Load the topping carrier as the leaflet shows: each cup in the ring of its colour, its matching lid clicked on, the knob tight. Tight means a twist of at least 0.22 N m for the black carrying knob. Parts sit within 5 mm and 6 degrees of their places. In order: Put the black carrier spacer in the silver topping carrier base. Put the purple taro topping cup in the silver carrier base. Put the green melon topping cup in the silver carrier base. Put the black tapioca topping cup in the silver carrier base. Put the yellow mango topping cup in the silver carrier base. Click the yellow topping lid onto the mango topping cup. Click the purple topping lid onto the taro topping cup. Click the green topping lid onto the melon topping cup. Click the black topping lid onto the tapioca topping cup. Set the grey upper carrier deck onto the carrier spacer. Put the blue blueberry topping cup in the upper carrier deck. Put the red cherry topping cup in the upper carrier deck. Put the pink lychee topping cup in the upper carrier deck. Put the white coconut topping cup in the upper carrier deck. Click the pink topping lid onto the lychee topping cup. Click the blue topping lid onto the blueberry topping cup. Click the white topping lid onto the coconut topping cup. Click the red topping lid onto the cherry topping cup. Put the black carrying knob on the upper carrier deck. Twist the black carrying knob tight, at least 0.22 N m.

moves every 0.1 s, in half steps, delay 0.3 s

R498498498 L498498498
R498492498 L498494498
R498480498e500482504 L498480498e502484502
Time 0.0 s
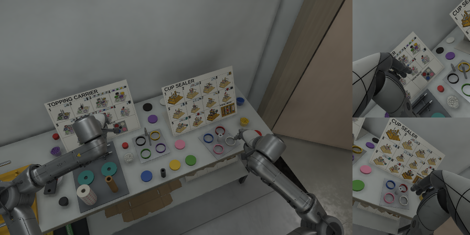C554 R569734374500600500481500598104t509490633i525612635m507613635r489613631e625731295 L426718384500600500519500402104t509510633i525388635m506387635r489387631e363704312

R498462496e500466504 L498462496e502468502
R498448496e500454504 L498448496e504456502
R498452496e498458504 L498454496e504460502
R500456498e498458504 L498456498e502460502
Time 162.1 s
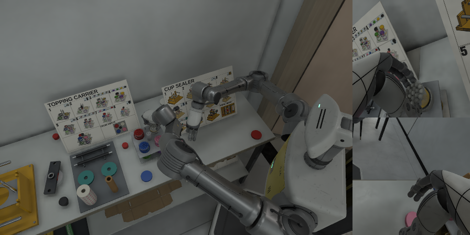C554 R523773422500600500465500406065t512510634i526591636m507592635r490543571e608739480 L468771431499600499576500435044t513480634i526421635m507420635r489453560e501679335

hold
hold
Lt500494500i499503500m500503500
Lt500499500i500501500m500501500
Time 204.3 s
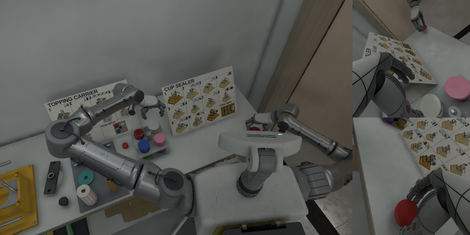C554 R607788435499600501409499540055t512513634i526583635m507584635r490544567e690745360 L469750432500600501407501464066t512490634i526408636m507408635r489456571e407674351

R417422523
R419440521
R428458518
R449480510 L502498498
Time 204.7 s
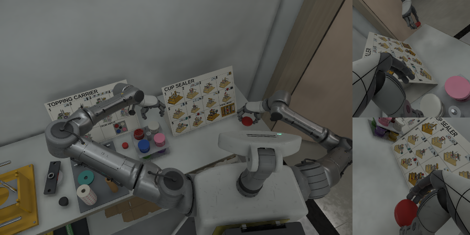C554 R591770440499600500409499540055t512513634i526583635m507584635r490544567e683742376 L469750432500600501407501465066t512490634i526408636m507408635r489456571e407674351

R469496507
R488500503
R496500500
Rt499504500i500498500m500498499
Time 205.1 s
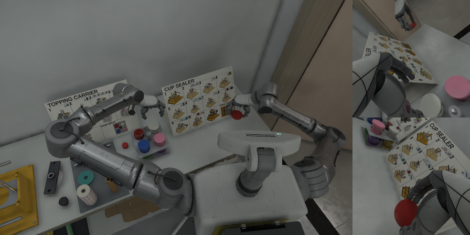C554 R578763444499600500409499540054t512513634i526583635m507584635r490544567e672741389 L469751432500600501407501465066t512490634i526408636m507408635r489456571e407674351

Rt499504500
Rt499504500
Rt499504500m500498500
R504498496t499504500
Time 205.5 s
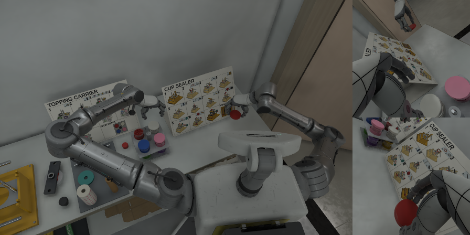C554 R577763444499600500409499540054t512513634i526583636m507584635r490544567e671741390 L469750432500600501407501465066t512490634i526408636m507408635r489456571e407674351

Rt499504500
R504498498t499504500
Rt499504500
Rt499504500
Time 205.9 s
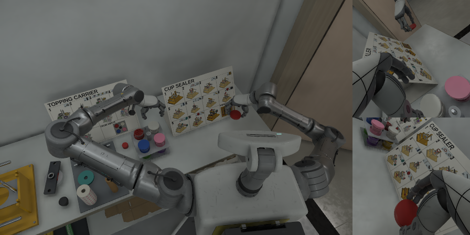C554 R577763444499600501409499540054t512513634i526583636m507584635r490544567e671741390 L469750432500600501407501464066t512490634i526408636m507408635r489456571e407674351

Rt499504500
Rt499504500 B500499503
Rt499504500 B500497512
Rt499504500 B500495525
Rt499504500 B500492539
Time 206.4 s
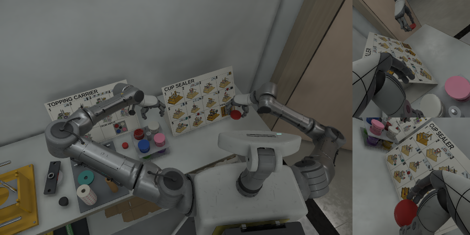C554 R577763444499600500409499540054t512513634i526583636m507584635r490544567e671741390 L469750432500600501407501464066t512490634i526408636m507408635r489456571e407674351

Rt499504500 B500489551
Rt499504500 B500486561
Rt499504499 B500485569
Rt499504499 B500484574
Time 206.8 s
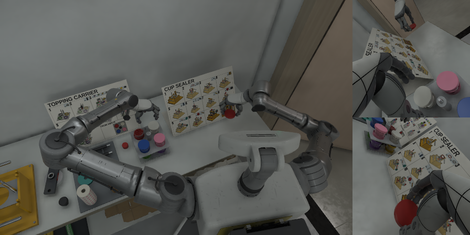C554 R567763446499600500405498532054t512513634i526583636m507584635r490544567e667741398 L461751424500600501410501457066t512490634i526408636m507408635r489456571e406674341

Rt499504499 B500483577
Rt499504500 B500483577
Rt499504500 B501484574
Rt499504500 B501485570
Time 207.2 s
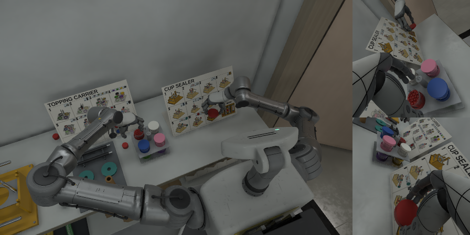C554 R544763447499600500401499512054t512513634i526583636m507584635r490544567e652741419 L444750404500600501421501439066t512490634i526408636m507408635r489456571e407674312

Rt499504500 B500487562
Rt499504500 B500489551
Rt499504500 B500491540
Rt499504500 B500494527
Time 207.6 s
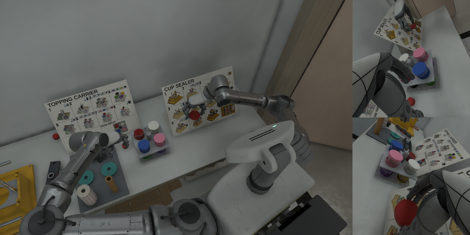C554 R520763442499600500400499491054t512513634i526583636m507584635r490544567e631741438 L431751379500600501435501424066t512490634i526408636m507408635r489456571e414674281

Rt499504500 B500498513
Rt499504500
Rt499504500
Rt499504500
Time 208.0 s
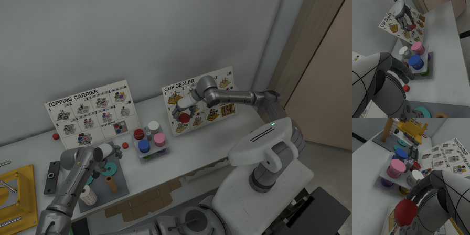C554 R509763438499600500402499481054t512513634i526583636m507584635r490544567e617741447 L427750366500600501444501417066t512490634i526408636m507408635r489456571e422674265

Rt499504500
Rt499504499
Rt499504499m500499500
Rt499504499
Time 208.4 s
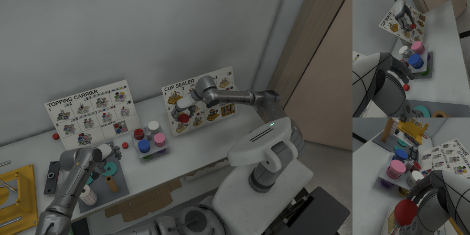C554 R508763438499600500402499481054t512513634i526583636m507584635r490544567e616741447 L427750366500600501444501417066t512490634i526408636m507408635r489456571e422674264

Rt499504500
Rt499504500
Rt499504500
R498496498t499504500 L500502498t500497500i500501500m500503500
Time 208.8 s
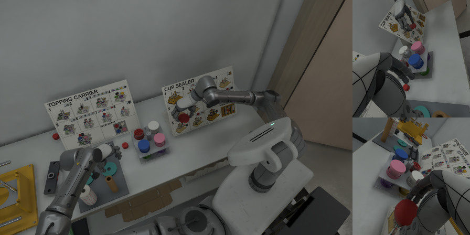C554 R508763438499600500402499481054t512513634i526583636m507584636r490544567e616741447 L427750366500600501444501417066t512490634i526408636m507408635r489456571e422674264

R490492497t499504500 L494510495t501496500i500504500m500504500
R475488493t499504500 L479518490
R453484487t499504500 L452520477i500499500m500501500
R432480480500502500500t499504500 L427518466t500496500i500500499m500502500r500500498
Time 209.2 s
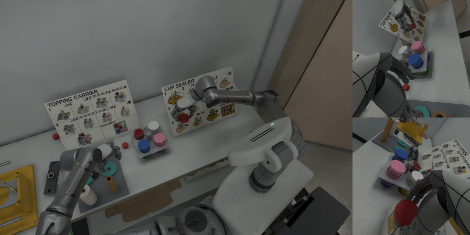C554 R508763438499600500402498481054t512513634i526583636m507584636r490544567e616741447 L426751366500600501444501417064t512489634i526408636m507409635r489456571e422674264

R416480475500504500500t499504500 L412514458t500499500m500501500r500501500
R409482470500506500500t499504500 L404512455t500498500i500503500m500502500r500500499e498512498
R407480470502506502500t499504500 L401510453t500501500i500501500m499500500r500500501
R405480471502506502500t499504500 L401510453
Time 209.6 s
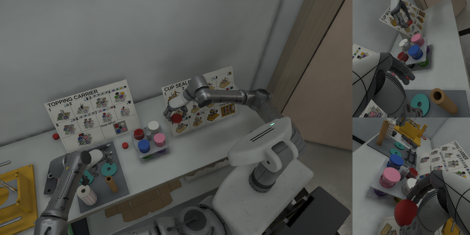C554 R496760435499600499402499482054t512513634i526583636m507584636r490544567e605741448 L415755361500600501444501417058t513485634i526410635m507412636r489456570e421677262

R405486469t499504500 L405518451m500499500
R403490467500504502500t499504500 L407526454498500502500t500501500
R405494471502506502500t499504499 L408534456e486532539
R412498476502506502500t499504499 L412544458
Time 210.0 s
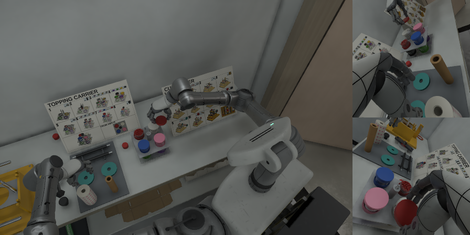C554 R476756429499600499401499485054t512513634i526583636m507584636r490544567e584739447 L393758351500600502444502417057t513485634i526412635m506413636r489457571e421680261

R426504480t499504499 L422558463
R443504484500504504500t499504500 L439568471498500502500
R465504490t499504500 L464570484
R482504496t499504500 L483560492
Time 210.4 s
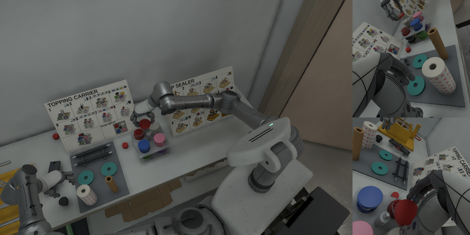C554 R456756424500600500401500489054t512513634i526583636m507584636r490544567e564736442 L374767342500600502444502417058t513486634i526412635m507412636r489457571e419687267

Rt499504500 L496542498
R502498498t499504500 L500522498e497514526
Rt499504500 L502508498e498504516
Rt499504500
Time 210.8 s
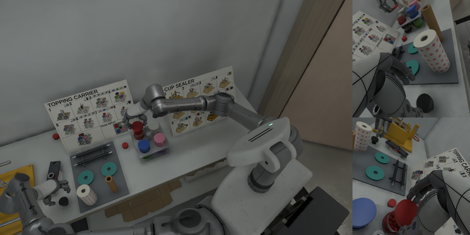C554 R448757422499600499401499490054t512513634i526583636m507584636r490544567e557736438 L366781338501600501443501418058t513486634i526412635m507412636r489457571e417698275

R502498500t499504500
Rt499504500
R502500500t499504500
R502506502t499504500
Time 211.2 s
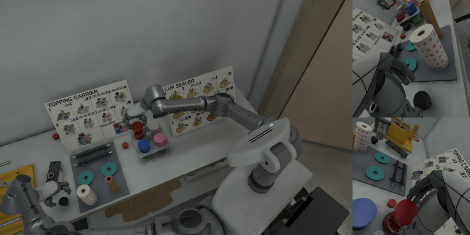C554 R448757421498600499401498490054t512513634i526583636m507584636r490544567e557737438 L366783338500600501444500417058t513486634i526412635m507412636r489457571e417700277

R502516502t499504500
R502526502t499504499 L504496500
R502532502
R502532500
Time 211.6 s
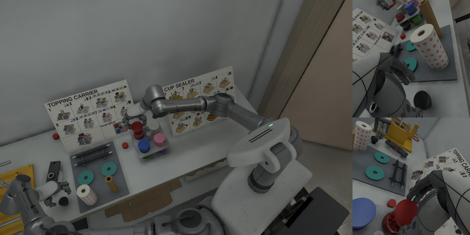C554 R448758422498600500401498490054t512513635i526583636m507584636r490544567e557737438 L365783338500600501443500418058t513486634i526412635m507412636r489457571e417699277

R502528500
R502522498t499504500
R502516498t499504500
R502514498t499504500
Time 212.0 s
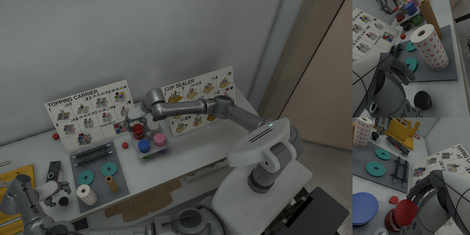C554 R448765422498600499401498490054t512513634i526583636m507584636r490544567e557740437 L366783338500600501443500418058t513486634i526412635m507412636r489457571e417699277

R502512500t499504500
R502510500t499504500
R502508500t499504500
Rt499504500
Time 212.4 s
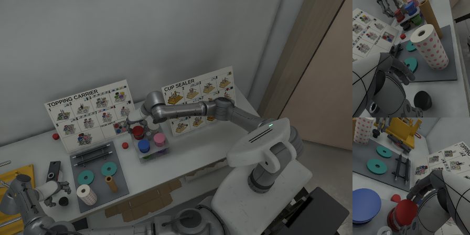C554 R448769422498600499401498490054t512513634i526583636m507584636r490544567e558742436 L366783338500600501443500418058t513486634i526412635m507412636r489457571e417699277

R504500500t499504500
Rt499504500
Rt499504500
R502498500500500498500t500503500i500499500
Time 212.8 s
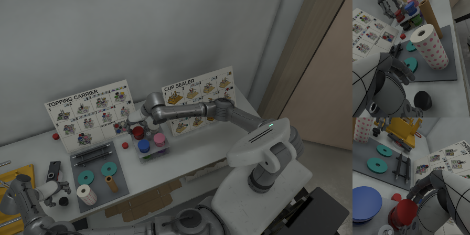C554 R448770422498600499401498490055t512513634i526583636m507584636r490544567e558743436 L366783338500600501443500418058t513486634i526412635m507412636r489457571e417699277

Rt500501500i500499500m500499500
R502496500t500499500i500501500m500501500
hold
Rt500499500i500502500m500502500
